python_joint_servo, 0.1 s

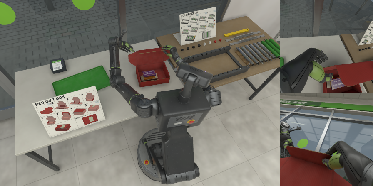R joints 33 26 -34 97 24 8 28, 599 -49 275, 71 69 -16, 22 0 98, 0, tips 16 40 123, 21 52 126, 6 51 124, -13 49 122, -28 49 109. L joints 73 27 -26 58 68 -91 46, 639 199 270, -19 -74 -65, -91 -11 39, 51, tips 15 -14 124, 21 -79 125, 4 -80 125, -12 -80 122, -28 -82 109. Torso joints 376. Base. Camera -475 363 1319, 54 -12 -83, -18 -98 2
right.servo_j([0.579, 0.457, -0.596, 1.688, 0.410, 0.148, 0.481])
right.gripper.move(0.000)
right.move_thumb(0.016, 0.040, 0.123)
right.move_index(0.021, 0.052, 0.126)
right.move_middle(0.006, 0.051, 0.124)
right.move_ring(-0.013, 0.049, 0.122)
right.move_little(-0.028, 0.049, 0.109)
left.servo_j([1.265, 0.474, -0.453, 1.018, 1.193, -1.595, 0.797])
left.gripper.move(0.051)
left.move_thumb(0.015, -0.014, 0.124)
left.move_index(0.021, -0.079, 0.125)
left.move_middle(0.004, -0.080, 0.125)
left.move_ring(-0.012, -0.080, 0.122)
left.move_little(-0.028, -0.082, 0.109)
torso.move(0.376)
base.move(0.000, 0.000, 0.000)

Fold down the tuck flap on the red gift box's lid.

right.servo_j([0.574, 0.451, -0.615, 1.639, 0.391, 0.238, 0.467])
right.move_thumb(0.018, 0.073, 0.105)
right.move_index(0.019, 0.027, 0.114)
right.move_middle(0.005, 0.040, 0.118)
right.move_ring(-0.011, 0.042, 0.119)
right.move_little(-0.028, 0.050, 0.109)
left.servo_j([1.261, 0.476, -0.452, 1.027, 1.191, -1.591, 0.804])
